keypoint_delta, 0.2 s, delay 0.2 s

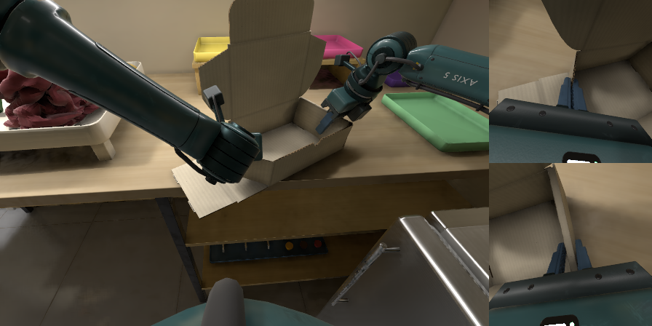R 207 302 475, -24 92 30, 84 5 54, 20. L -33 287 380, -6 56 82, 100 0 8, 2. Base. Head -4 42. Camera 337, 0 67 74, 100 0 0

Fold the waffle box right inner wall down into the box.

R505502503505500505490500494 L500502501495500500504500501 B500500500
